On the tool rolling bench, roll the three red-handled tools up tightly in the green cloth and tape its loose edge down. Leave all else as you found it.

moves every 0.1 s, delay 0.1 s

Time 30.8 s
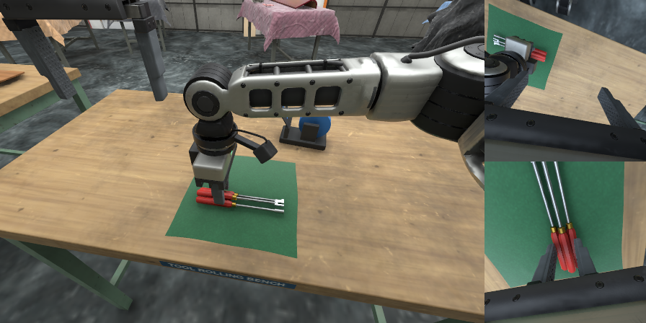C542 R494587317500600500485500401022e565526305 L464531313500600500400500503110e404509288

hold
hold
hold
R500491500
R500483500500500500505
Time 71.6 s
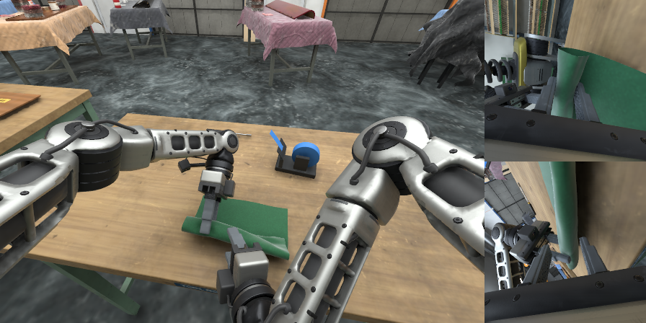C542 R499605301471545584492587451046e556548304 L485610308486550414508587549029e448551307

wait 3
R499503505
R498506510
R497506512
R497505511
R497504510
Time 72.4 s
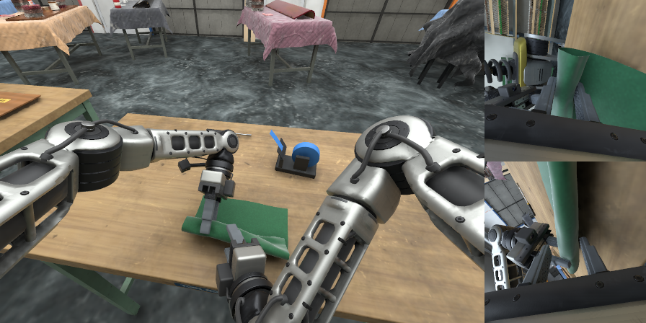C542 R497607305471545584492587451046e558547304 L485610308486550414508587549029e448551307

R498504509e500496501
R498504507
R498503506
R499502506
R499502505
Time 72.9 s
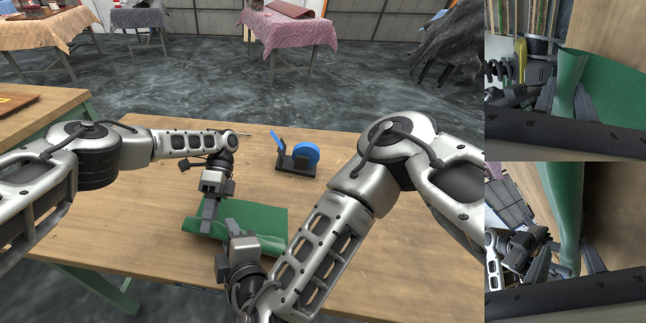C542 R496609310471545584492587451046e558546305 L485609308486550415508587549029e447551307

hold
R500501501
hold
hold
hold
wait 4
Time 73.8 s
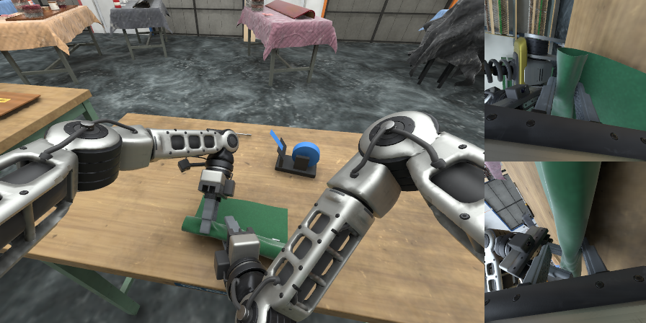C542 R496609311471545584492587451046e558546305 L485609308486550414508587549029e447551307

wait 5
R500500500500500500495
R500501500
R500501500500500500495
R500501499
R500501499500500500495
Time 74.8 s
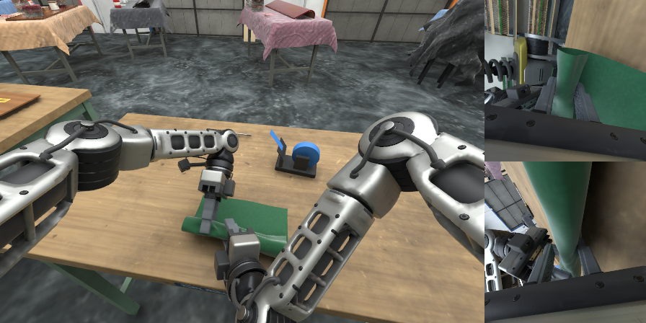C542 R496610310471545584492587450036e558546305 L485609308486550414508587549029e447551307

hold
R500500500500500500495
hold
R500499500501500500497
hold
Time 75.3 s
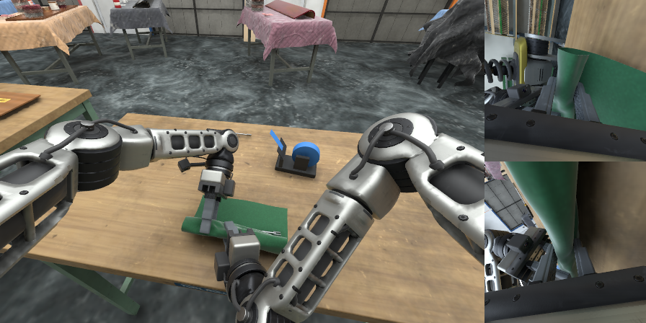C542 R496610310471545584492587451024e558547305 L485609308486550414507587549030e447551307

R500500500500500500500
hold
hold
L500499500500500500493
hold
hold
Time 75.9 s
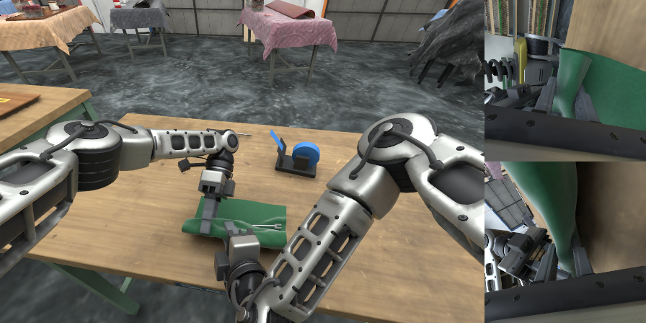C542 R496610310471545584492587451023e558547305 L485609308486550414508587549028e447551307

hold
hold
hold
hold
hold
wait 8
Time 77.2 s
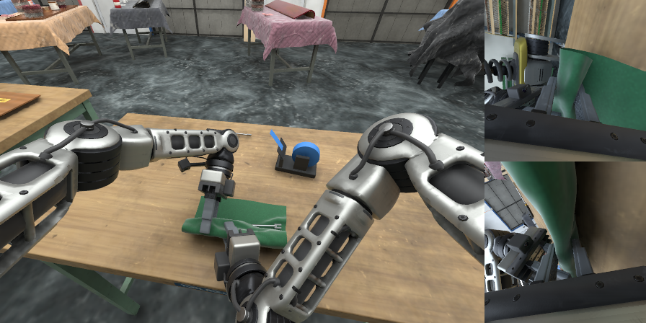C542 R496610310471545584492587451023e558547305 L485609308486550414508587549028e447551307

hold
hold
hold
hold
hold
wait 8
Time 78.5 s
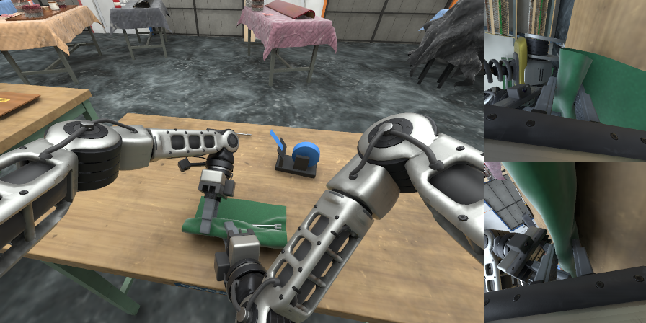C542 R496610310471545584492587451023e558547305 L485609308486550414508587549028e447551307

hold
hold
hold
hold
hold
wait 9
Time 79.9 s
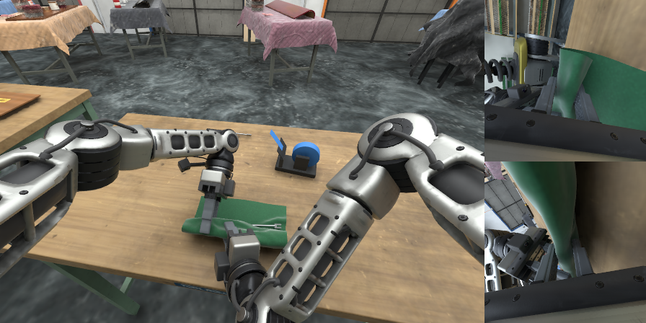C542 R496610310471545584492587451023e558547305 L485609308486550414508587549028e447551307

hold
hold
hold
hold
hold
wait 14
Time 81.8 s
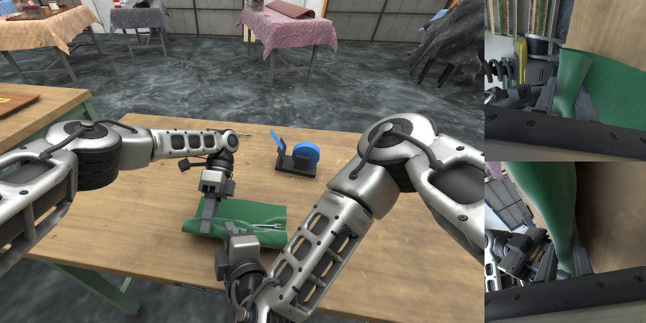C542 R496610310471545584492587451023e558547305 L485609308486550414508587549028e447551307

hold
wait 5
R500499501500500500511
R500498501500500500521
hold
R501499499
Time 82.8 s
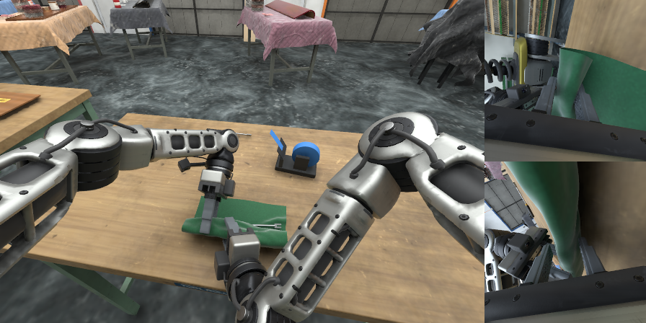C542 R496610311471545584492587451044e558546305 L485609308486550414508587549028e447551307

R503495492
R506491484
R508489478e496500500
R508488477
R505492486
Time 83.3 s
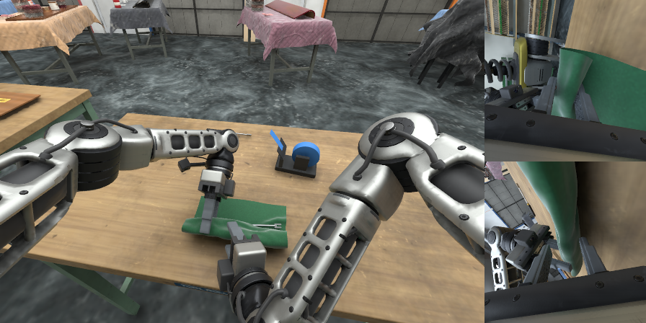C542 R499605303470545584492587451044e557546305 L485609308486550414508587549028e447551307

R502497495
hold
hold
hold
hold
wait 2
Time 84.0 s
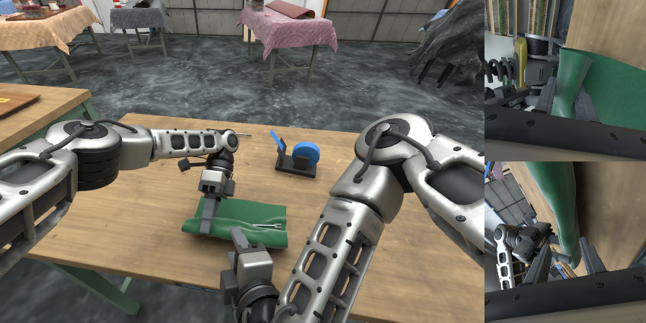C542 R500604301471545584492587451044e557547304 L485609308486550414508587549028e447551307

hold
hold
hold
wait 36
R502496500496501500500 L500501499504500499500
R505491501491501500500 L500502499508500499500e489488502
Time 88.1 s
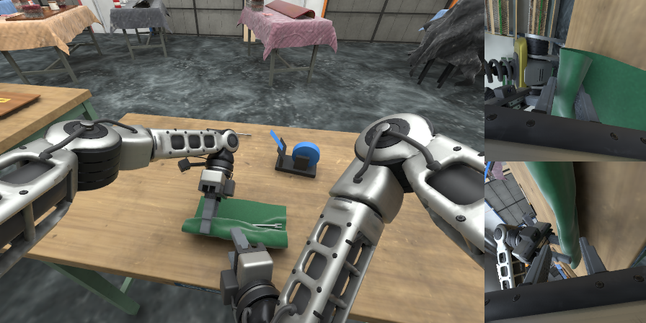C542 R500604301471546584492586450044e558546305 L485609308486551415508586550028e446550307

R506489501489502501500 L500502499509500498500
R507490501489502501500 L500502499510500498500
R509493502489502500500 L499502498511500498500
R510494502490502500500 L500502498512500498500
R511496502489502500500 L500503498513500498500
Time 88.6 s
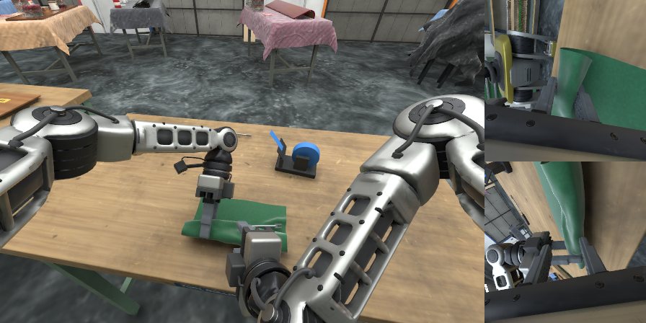C542 R504599302474562574490574434044e571539305 L485611307488567427510574566028e438544307

R513496502487502499500 L500504497514500497500
R515496502487502498500e527481494 L499504497516500497500e480484497
R515496502487502498500 L499504497517500497500e482483497
R516497502487503498500 L500504497517500496500e482485496
R517497502487503499500 L500504497517500496500e483486496
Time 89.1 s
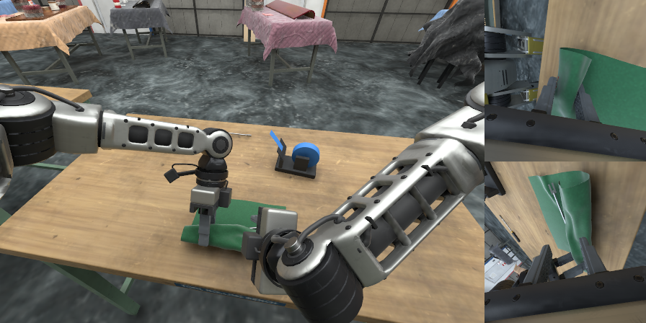C542 R512597303478579558489557418044e586530301 L484614305491586450514551585028e428536306

R517497503487502499500 L499504497517500497500
R516498503487502498500 L499504497516500497500
R514499504487502498500 L499505497515500497500
R513501505487503498500 L499505498515500497500
R512502506487502499500 L500504498515500498500
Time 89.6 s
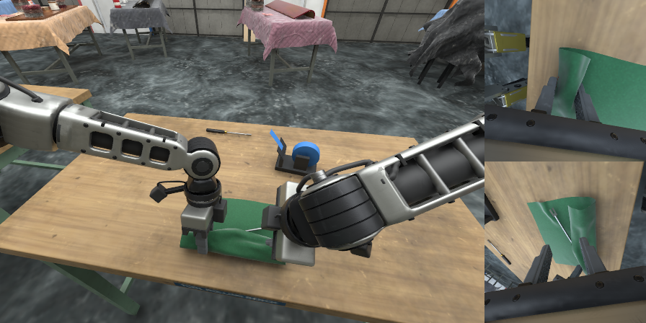C542 R521595305483591537486535407044e599524295 L484616304497598480516521597029e421530303

R511503506486501499500 L500503497514500498500
R511505506486500499500 L499503497510500498500
R510507507486500499500 L499503498507500498500
R509508508486501500500 L499503499
R507508508487501500500e501503500 L499504499501500500493
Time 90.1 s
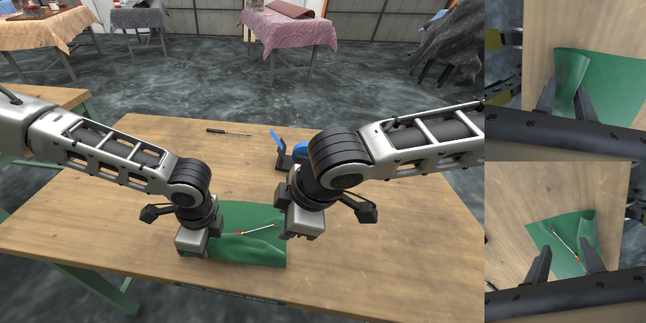C542 R527598308486598512485509402044e604525292 L484617302500600500516500599027e420529303

R504505505492500500500
L499504499
hold
hold
hold
hold
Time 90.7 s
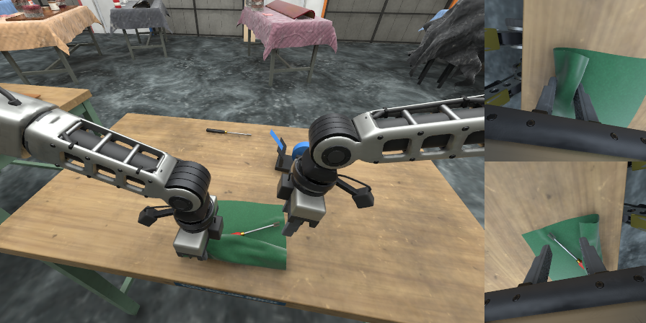C542 R528600310486599502485500401044e603525292 L484617302500600501516499599027e420529303

L499502499499500500515
L499501499499500500519
L500501500
L500500501500500500506
hold
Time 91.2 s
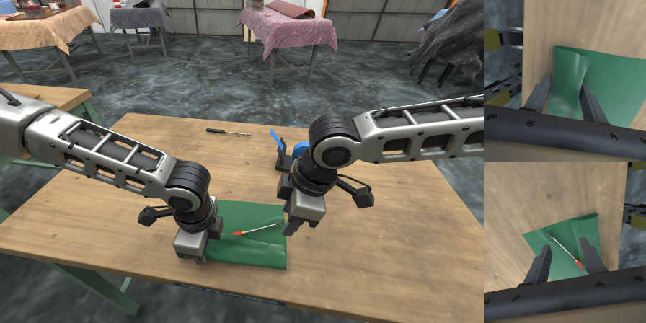C542 R528600310486599502485500401044e603525292 L484617302500600500516500599052e419529303

L500499501
L500495501
L499491501
L498486501e498488498
L498482502
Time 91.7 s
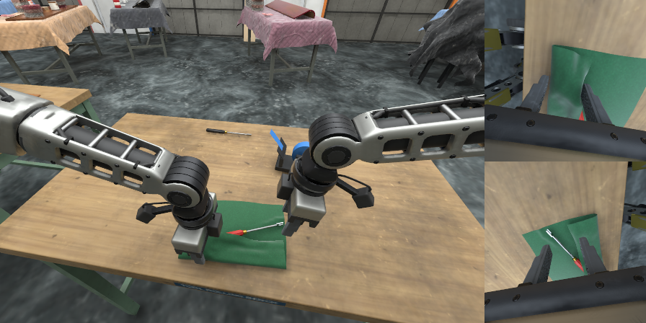C542 R528600310486599502485500401044e603525292 L484613303500600500516500599052e419527302

L498483501
L496487501
L493492503
L488495505
L482498507
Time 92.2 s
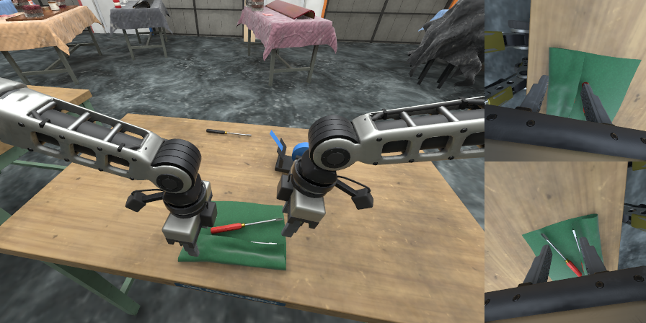C542 R528600310486599502485500401044e603526292 L480607304500600500516500599052e414523299

L477499510
L473500512
L472500512
L482500508
hold
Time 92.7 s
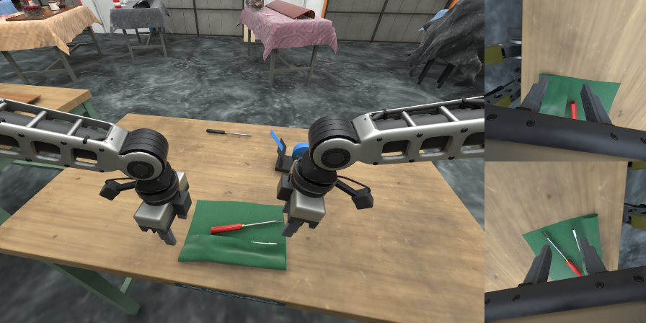C542 R528600310486599502485500401044e603526292 L467607309501600500516500599052e403523292

hold
hold
R482506505500496497496
R464511510500491494500
R459512512500489493495
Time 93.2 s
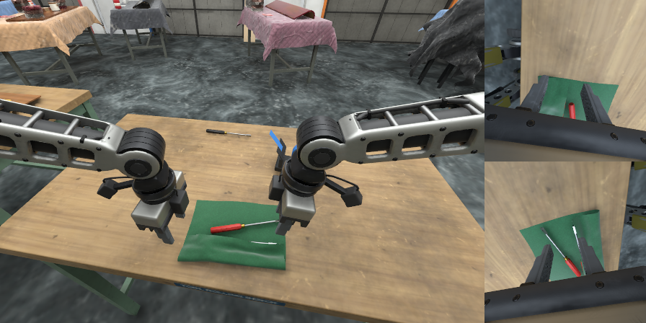C542 R520603312490600501491500400040e593527298 L467607309500600500516500599052e403523292

R464511510500490494500
R472511507500490495495
R477511505500490495500 L500500500
R481512505500492497496
R485513504500493499500
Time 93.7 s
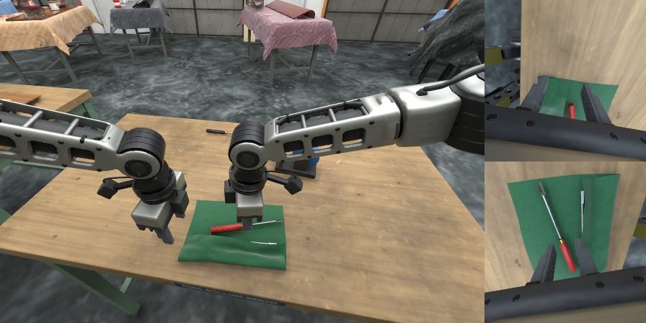C542 R505609316500600500510500400026e573531305 L467607309500600500516500599052e403523292

R490513503501494500500
R492512502501495500500e490504501
R496507501
R499502500
hold
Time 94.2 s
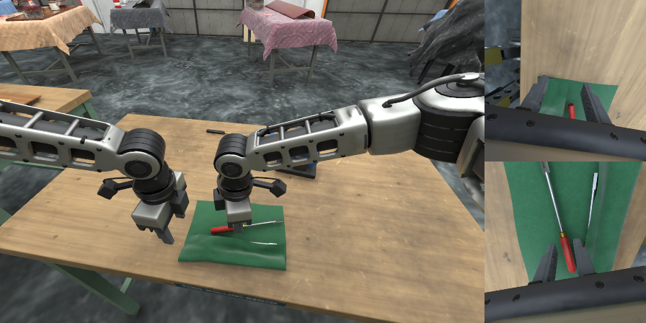C542 R501614317500600500517500401026e568534306 L467607309500600500516500599052e403524292

hold
R499506500
R499512500500499500503
R499511500
R499507500500500500495
hold
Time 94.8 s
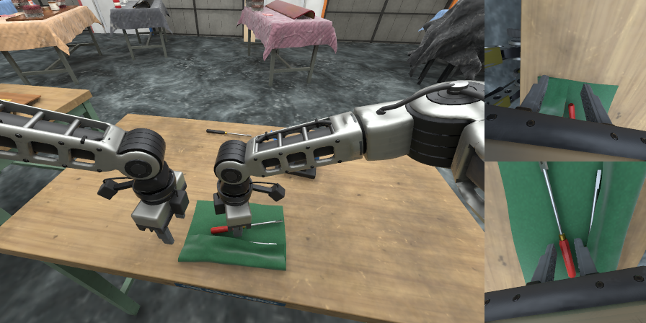C542 R501618317500600500518500402029e567537306 L467607309500600500516500599052e403524292

hold
R500500500500500500494
hold
R500500500500500500494
hold
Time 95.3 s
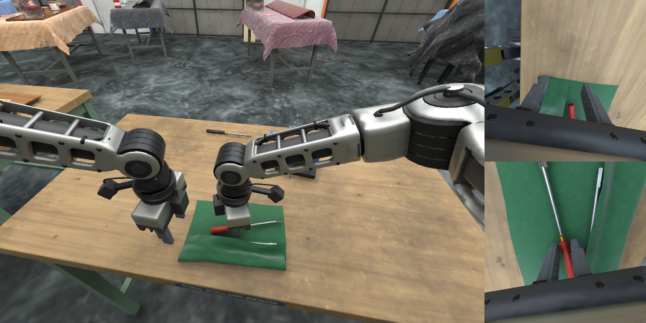C542 R501619317500600500517500402014e567537306 L467607309500600500516500599052e403524292

R500500500500500500495
hold
hold
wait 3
R499499500 L494498510500500500493
R499497501500502500500 L488495520
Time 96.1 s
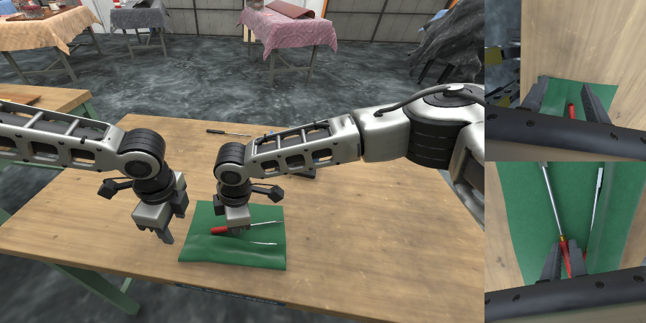C542 R501619317500600500517500402013e566537306 L466607311500600500516500599048e403523291

R499497501 L486494523500500500492
R498498501500503500500 L488495521
R496499500500506501500 L491497519
R494500500500508500500 L494498518
R492500500500508500500 L498499517500499500500e507497504
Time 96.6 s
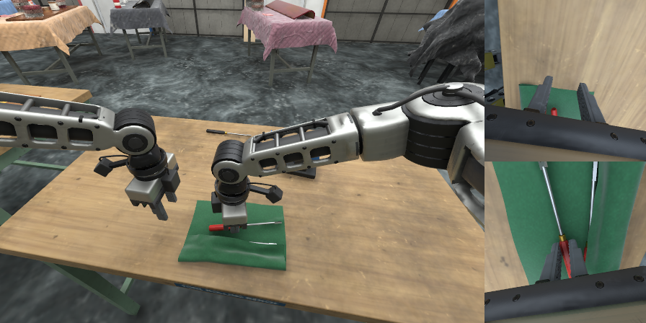C542 R499618317500600500508500400013e565537306 L460605322500600500516500599040e401523290

R490500499500509500500e491500500 L501500516500498500500
R491499499500509500500e491498500 L502500515500497500500e508500506
R492500499500509500500e493499500 L503501514
R495502499e496502500 L502502513500498500500e506505505
R497500500500502500500 L503500514501497500500
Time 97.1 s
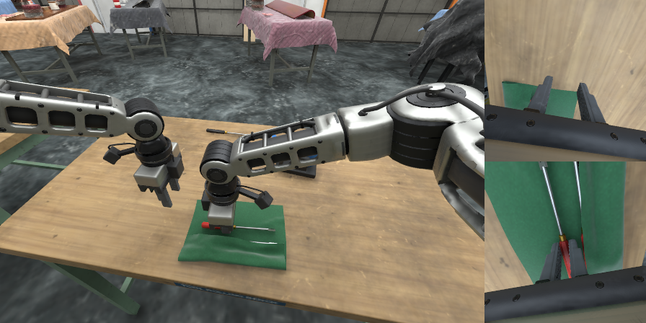C542 R494618316500600500493500400013e561537306 L461605331500600500512500599040e405523293

R499503499 L503503512
R499502500 L504502511500498500500
L502502506
hold
L500500500
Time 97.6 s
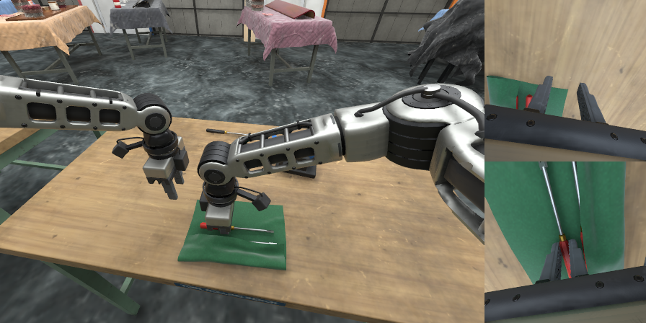C542 R494618316500600500493500400013e560537306 L462605335500600500509500600040e408524295

hold
R500500500500500500514
R499500500500500500506
hold
hold
R500500500499500500500
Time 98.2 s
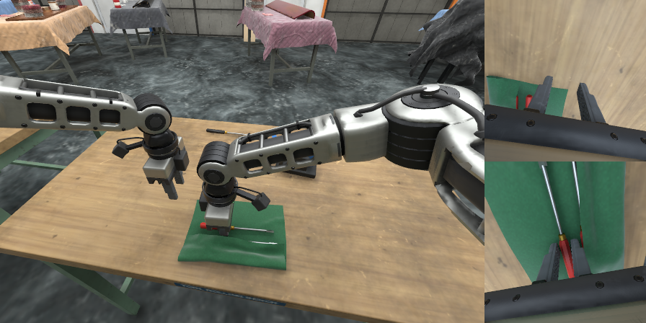C542 R494618316500600500493500400019e560537306 L462605335500600500509500600040e408524295

R500499500493500501500
R500498500487501502504
R500498500485500502500
R499497498484500502507
R499497496484500501500
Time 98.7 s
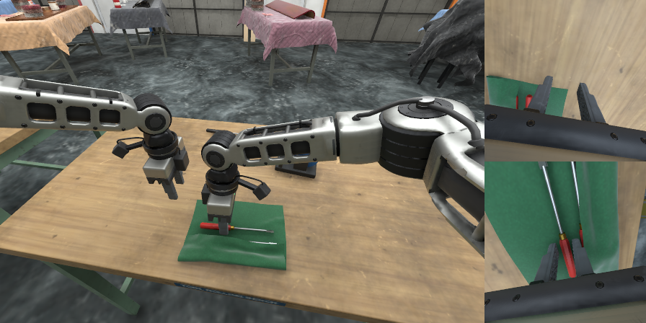C542 R494617316498597478492477403030e560542305 L462605335500600500509500600040e408524295

R500497496485500501508
R500496497485500502500
R500496496485500502506
R499497494491500500500
R499498491
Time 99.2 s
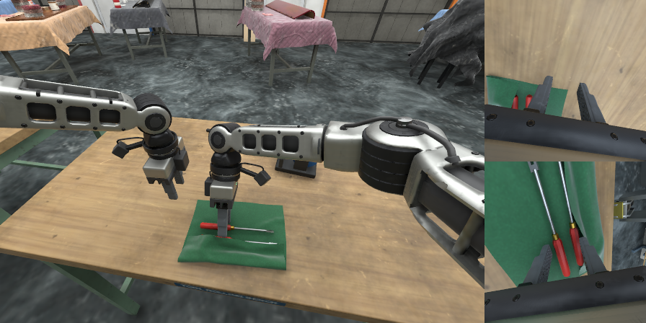C542 R494615313496588453493453412044e556548304 L462605335500600500509500600040e408524295

R499500490e503496501
R500500492500500500500
R499500494
R499500494
R500500493
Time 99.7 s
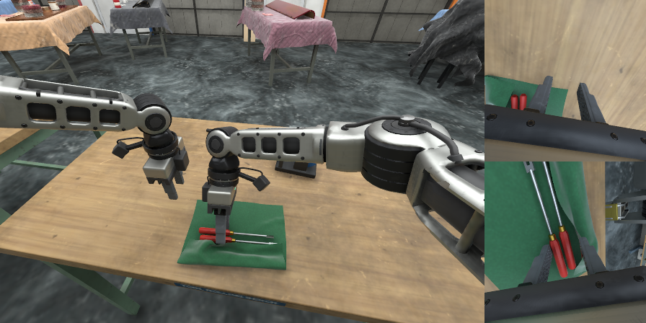C542 R493615309496588453493453412044e558547304 L462605335500600500509500600040e408524295

R500501494
R499501495
R499500496
R500500497
R500500497
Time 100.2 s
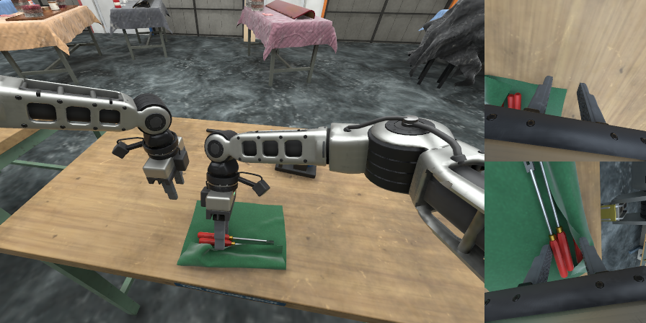C542 R493615306496588453493453412044e559547304 L462605335500600500509500600040e408524295

hold
hold
hold
R500498501493500501500
R500496501486500502500
R500496501484500501500
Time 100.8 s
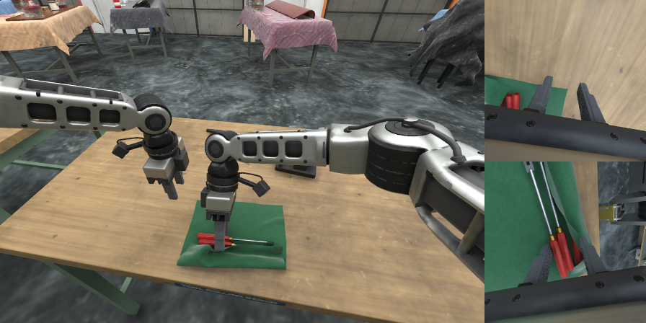C542 R493615306496585447493447416044e557550304 L462605335500600500509500600040e408524295

R500496502485500501500
R499497502485500502500
R499497501485500502500
R500498500491500501500
hold
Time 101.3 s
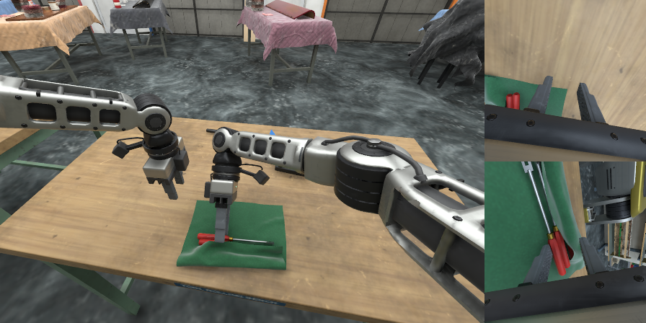C542 R493613307493566425495425434044e547556301 L462605335500600500509500600040e408524295

R500500499
R500501499
R500501498
R500501496
R500500495
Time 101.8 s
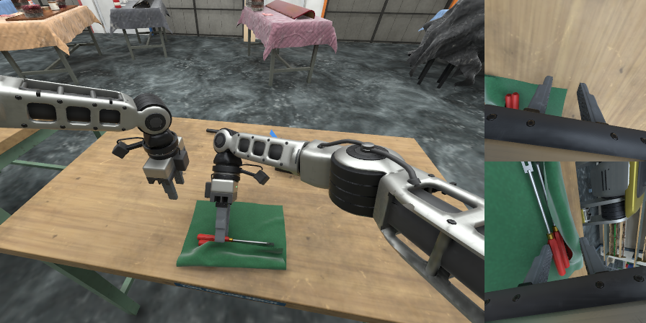C542 R493613306494566425495425434044e548556301 L462605335500600500509500600040e408524295

R500500493
R500500491
R499500491e506498502
R500500494
R500500498
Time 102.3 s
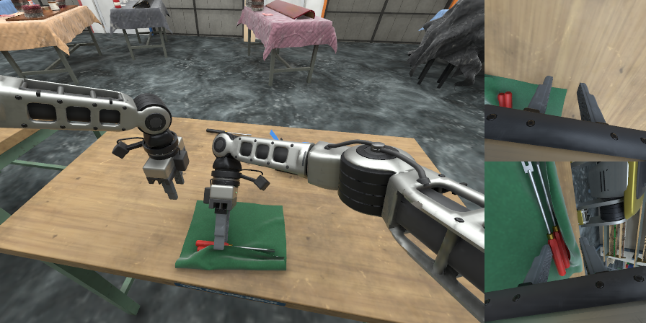C542 R493613302494566425495425434044e552555302 L462605335500600500509500600040e408524295

hold
hold
R501496504502500499494 L499499492500500500494
R502492508504500499500 L499499483
R502490508506500500496 L500499480
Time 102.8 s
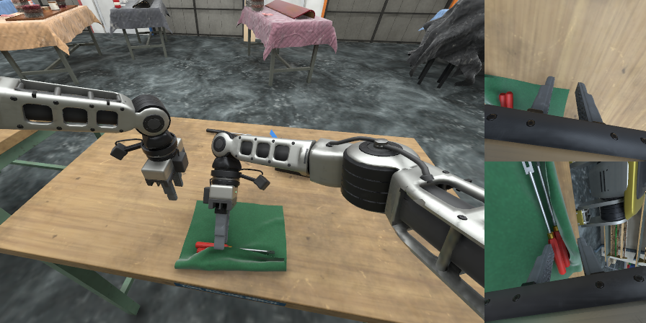C542 R493611303494568427494427432038e552554302 L462605331500600500509500600034e406523294

R502491506507500500500 L503499480
R507493504510500499500 L507500479
R513494502514500498500 L510500478
R520493499516500498500e534477504 L513500477e505495503
R525493496516500499500 L516500477500499500500
